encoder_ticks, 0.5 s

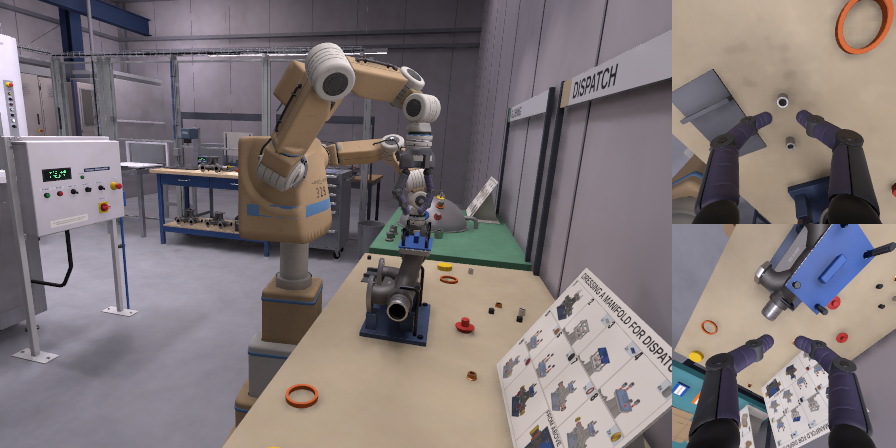R joints 152 29 -138 99 -73 48 114, 375 -321 352, 0 0 -100, 86 51 0, 24, tips 0 -20 145, 0 20 146. L joints 102 7 -125 85 -58 14 -42, 418 145 72, 0 0 -100, 87 -50 0, 28, tips 0 23 146, 0 -22 147. Torso joints 567. Base. Camera 313 -1305 523, -12 97 -22, 99 14 4
3779,2381,475,3174,1213,2596,3341,24,0,-20,145,0,20,146,3210,2132,628,3019,1391,2204,1575,28,0,23,146,0,-22,147,567,0,0,2048

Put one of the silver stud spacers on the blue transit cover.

3778,2380,476,3173,1213,2597,3341,24,0,-20,145,0,20,146,3190,2130,620,3009,1402,2191,1570,28,0,23,146,0,-22,146,567,0,0,2048
